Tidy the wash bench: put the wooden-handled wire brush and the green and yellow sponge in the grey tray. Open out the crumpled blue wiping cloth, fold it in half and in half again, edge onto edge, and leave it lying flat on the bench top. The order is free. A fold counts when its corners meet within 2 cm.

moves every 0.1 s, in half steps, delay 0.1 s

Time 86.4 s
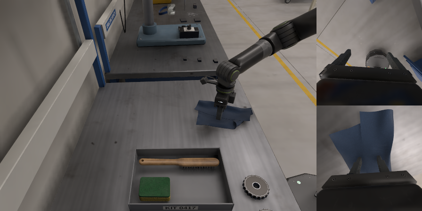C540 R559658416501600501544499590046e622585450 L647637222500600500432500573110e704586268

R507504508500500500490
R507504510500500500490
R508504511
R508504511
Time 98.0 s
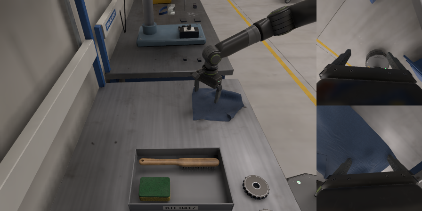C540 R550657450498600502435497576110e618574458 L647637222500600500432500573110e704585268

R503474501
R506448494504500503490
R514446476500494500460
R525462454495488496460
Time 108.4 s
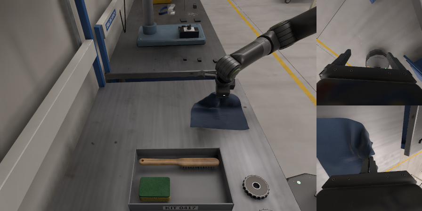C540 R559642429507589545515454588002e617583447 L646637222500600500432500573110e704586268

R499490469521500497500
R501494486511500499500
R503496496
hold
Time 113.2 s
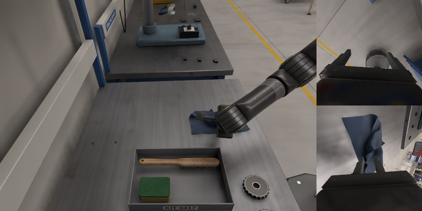C540 R553647394511576565512434575030e609592396 L646637222500600500432500573110e704586268

R501456490483500502500
R501476493
R503492496498500501500
hold
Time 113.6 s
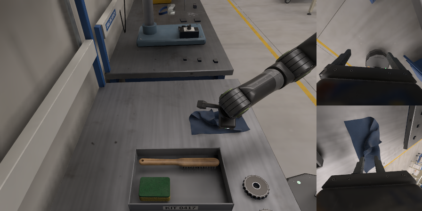C540 R553639392509582557513442581030e609591403 L647637223500600500432500573110e704586268

R503498501
R504498503498502501500
R503494510492508502500
R505492518485512506500
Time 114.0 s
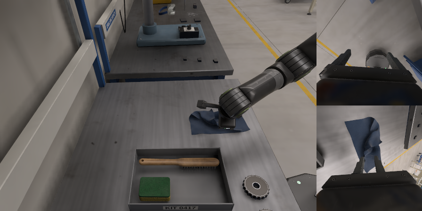C540 R553639392509583555514444581030e609592403 L646637222500600500432500573110e704586268

R505492522478518510500
R505494527474522510500
R504494528474522510500
R504494528474522510500
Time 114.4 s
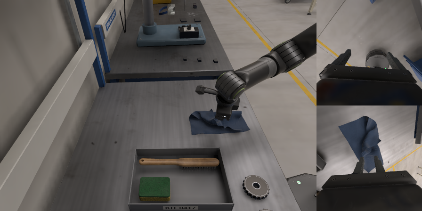C540 R553638397510591539530460587030e608590416 L646637223500600500432500573110e704586268

R504494528474522510500
R504496528472522511500
R504498525472522511500
R504500528474522512500
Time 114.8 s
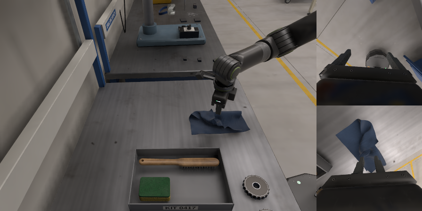C540 R553637404508598518547481586030e610585433 L646637222500600500432500573110e704586268

R502502529476522515500
R502504529478522519500
R504506528480522518500
R504508528481524519500
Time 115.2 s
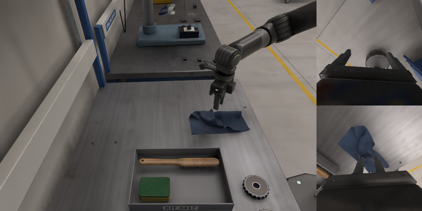C540 R553639410497600500562502578030e614578450 L646637223500600500432500573110e704586268

R501510527481524519500
R501512527481522519500
R500514525481524519500
R499514523481524519500
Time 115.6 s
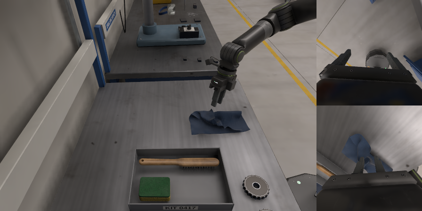C540 R553642416482597487573522564030e621572462 L646637222500600500432500573110e704586268

R498516517485518518500
R497518511489512513500
R494528506494508506500
R490536499
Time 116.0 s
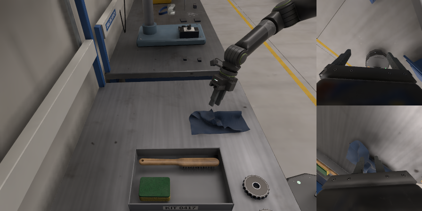C540 R551646419469593480578537551030e627570468 L647637223500600500432500573110e704585268

R489536492
R492532493
R494526494
R495520496
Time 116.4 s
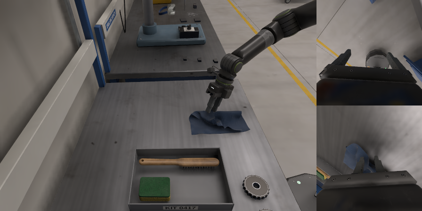C540 R549654418469593480578537550030e628578462 L646637222500600500432500573110e704585268

R499510498
R500504500501500502470
hold
hold
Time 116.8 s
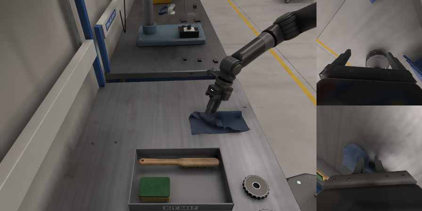C540 R548656418469593480578537551030e627580460 L647637222500600500432500573110e704585268

hold
hold
hold
R502502499
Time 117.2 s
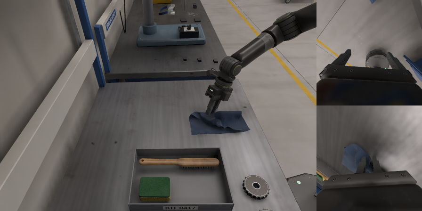C540 R548657418469593480578537551013e627581459 L647637222500600500432500573110e704585268

hold
hold
hold
R503494501500498500500
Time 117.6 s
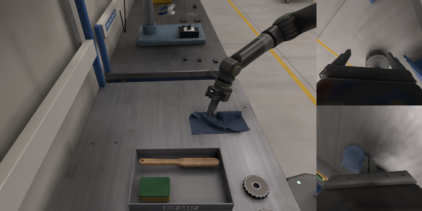C540 R548657417469593480578537550002e627581459 L646637222500600500432500573110e704585268

R502480499503498494500
R498464496508496489500
R496456493508494486500
R494458489510494485500
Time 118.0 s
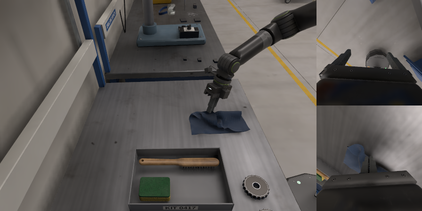C540 R547652417474595483578531554002e625579459 L647637223500600500432500573110e704586268

R486462483514494483500
R479464477515494481500
R478466471515494481500
R478468473515494481500
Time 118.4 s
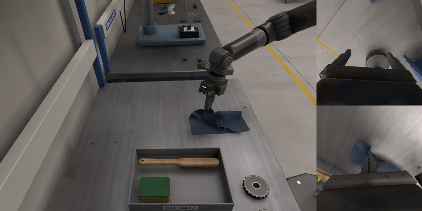C540 R543644413488599491579515559002e616577453 L646637222500600500432500573110e704586268

R482472476513496482500
R488478482511496487500
R495486491
R502492499502498499500
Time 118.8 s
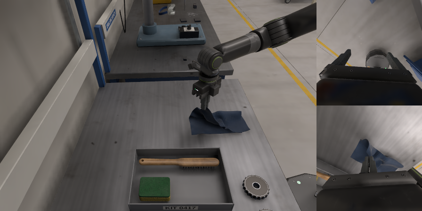C540 R539639408500600500578500563002e607578439 L646637222500600500432500573110e704586268

hold
hold
hold
hold
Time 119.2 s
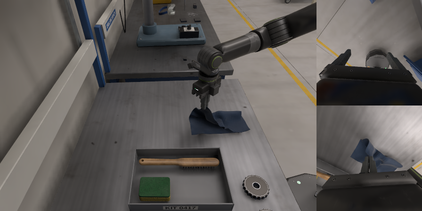C540 R539639408500600500577500563002e606577439 L647637223500600500432500573110e704586268

R502486499
R502472499500498500500
R502464499
R503466501500496500500
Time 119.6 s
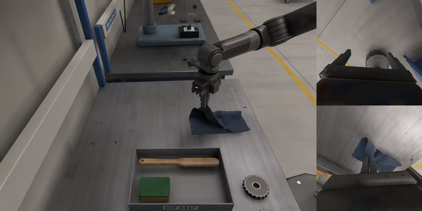C540 R538635408500600500577500564002e606576439 L646637222500600500432500573110e704586268

R504468500
R504472498500498500500
R502482499
hold
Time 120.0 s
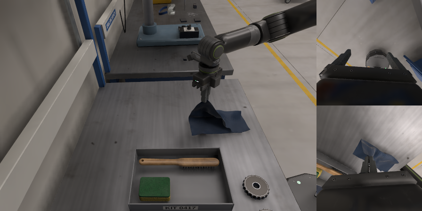C540 R538629408500600500576500565002e604573441 L646637222500600500432500573110e704586268

hold
hold
hold
hold
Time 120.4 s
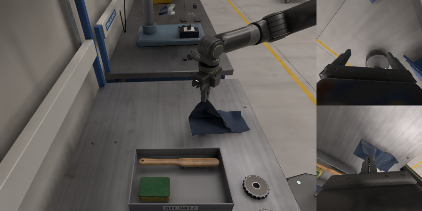C540 R538629407500600500576500565002e604573441 L646637222500600500432500573110e704586268

hold
R490510485500494500500
R477526470500490500500
R474536464502490499500
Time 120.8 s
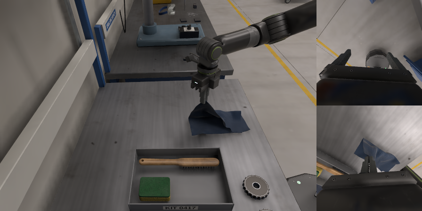C540 R536631405500600499574500568002e603574439 L647637223500600500432500573110e704586268

R476538465503492501500
R484542470501496502500
R488544474
R491542480
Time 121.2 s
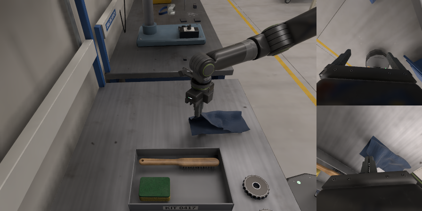C540 R531641398501600500571499571002e600578425 L646637222500600500432500573110e704586268

R493538483
R497534486
R499532489
R501530490
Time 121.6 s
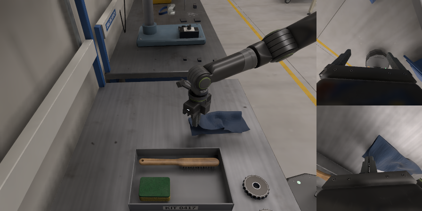C540 R529650394500600500571500571002e598579415 L646637222500600500432500573110e705586268

R502526492
R503514496
R504500498
hold
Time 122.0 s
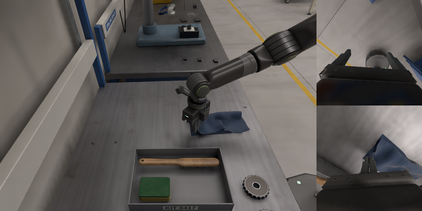C540 R528655393500600500571500571002e597578409 L646637222500600500432500573110e704586268

hold
hold
hold
hold
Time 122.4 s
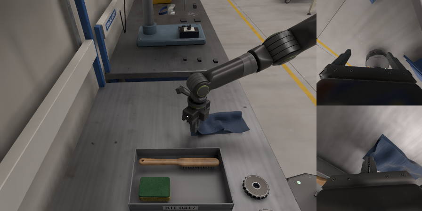C540 R528655393500600500571500571002e597578409 L646637222500600500432500573110e705586268

R505494502
hold
hold
hold
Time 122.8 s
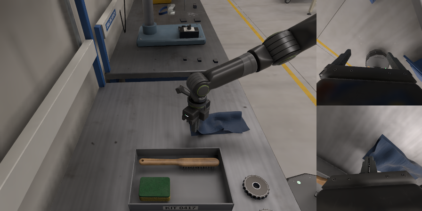C540 R528655393500600500571500571002e597578410 L646637222500600500432500573110e704586268

R505500497
R504502495500500500534
hold
R504496498
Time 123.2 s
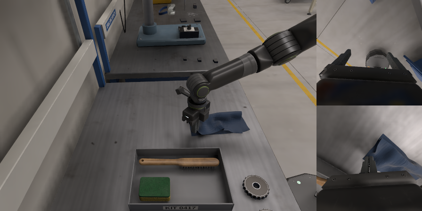C540 R528655392500600500571500571002e597578409 L646637222500600500432500573110e704586268

hold
hold
hold
R504492500
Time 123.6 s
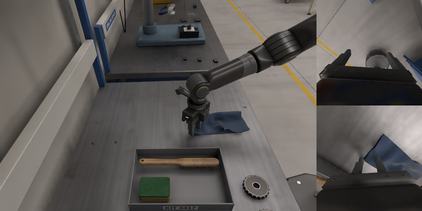C540 R528655392500600500571500571036e597578408 L646637222500600500432500573110e704586268

R504474498496502505500
R504454500493504508524
R513450502493508508500
R521454500492512507500
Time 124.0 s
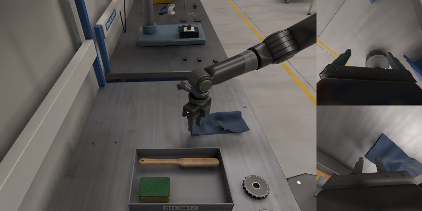C540 R528649392496600497572505569036e599579414 L646637222500600500432500573110e704586268

R536464503496518502500
R549474507501526497500
R558482507502530495500
R563488507503532496500
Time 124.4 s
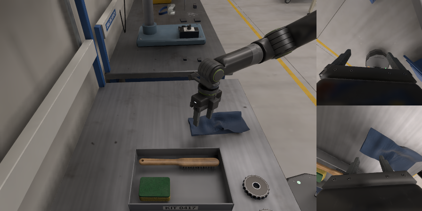C540 R536642393495600496582506556060e604582427 L646637222500600500432500573110e704586268

R564492508503532496500
R564498508502532495500
R563506507502530495500
R559510504502528495500
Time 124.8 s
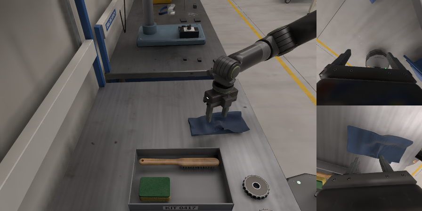C540 R550642395497600499594503535060e611585436 L647637222500600500432500573110e704586268

R549510503500524496500
R538508502501516497500
R522502502502508499500
R507498501
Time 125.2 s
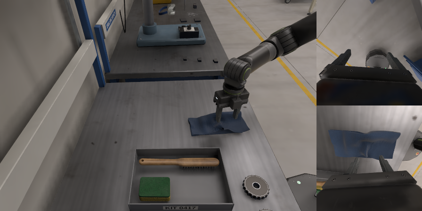C540 R559644395500600500598500520060e617587441 L646637222500600500432500573110e704586268

hold
hold
hold
hold
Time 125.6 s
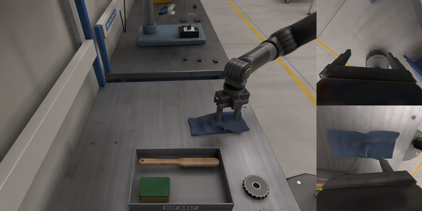C540 R559644395500600501598500519060e617587441 L646637222500600500432500573110e704586268

R503498501
hold
hold
R500508500500510500519
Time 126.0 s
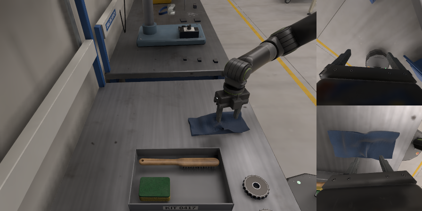C540 R559644395500600501598500519060e617587441 L646637222500600500432500573110e704586268

R500518500498518501500
R500524500498524501500
R501526502500528500500
R500526500500522500500
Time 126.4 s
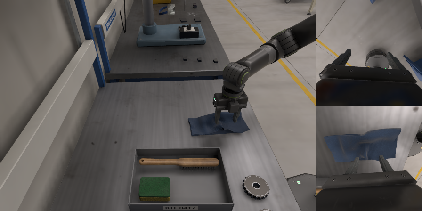C540 R558649396500600500600500504068e618589439 L646637222500600500432500573110e704586268

R501526502500512500500
R503526501
R503526501501502502500
R502522499
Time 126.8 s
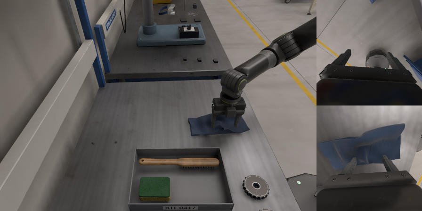C540 R558655396500600500600500496079e619591437 L646637222500600500432500573110e704586268

R502516499
R503508501
hold
hold
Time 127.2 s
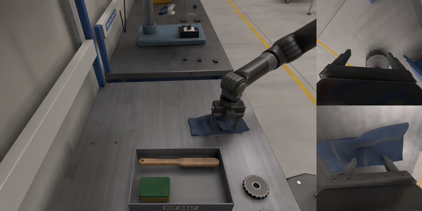C540 R558657396500600500600500496079e620592435 L647637222500600500432500573110e704586268

R503506501500500500506
R505506502500498500500
R509506504500496500512
R512506505500494500500
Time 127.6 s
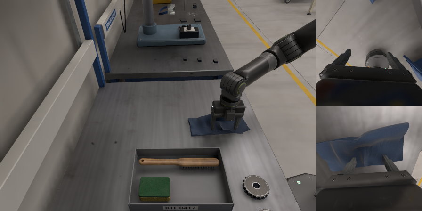C540 R558657396500600500600500497088e619592435 L647637222500600500432500573110e704585268

R512506505500494500506
R512506505
R512506505502496499506
R513506507502496499500
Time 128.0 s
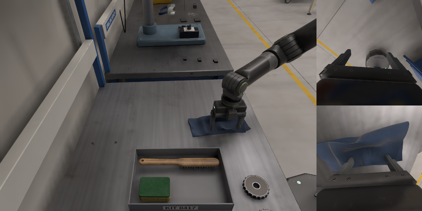C540 R560657396500600500600500500101e620592436 L647637222500600500432500573110e704586268

R515506506500496500507
R515506506500496500500
R512506505
hold
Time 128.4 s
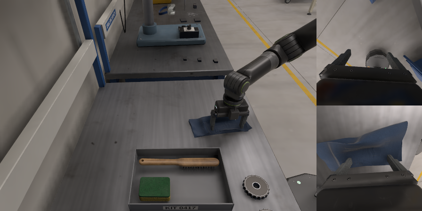C540 R561657396500600499600500503108e622593438 L647637222500600500432500573110e704586268

hold
hold
hold
hold
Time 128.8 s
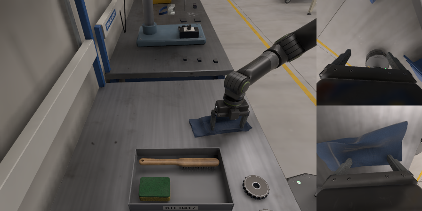C540 R561657396500600499600500503108e622593438 L647637222500600500432500573110e704586268

R506488503
R508472502502498499490
R509468495501490502467
R513472491501482502500
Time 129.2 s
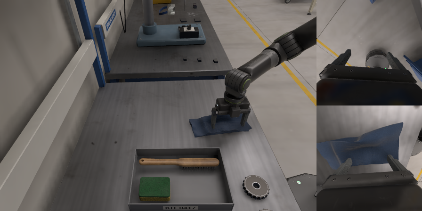C540 R562654396500600500600500505108e622592439 L646637223500600500432500573110e704586268

R518474488500476500500
R519476485500474500500
R516480487500478500500
R511486492500484500500
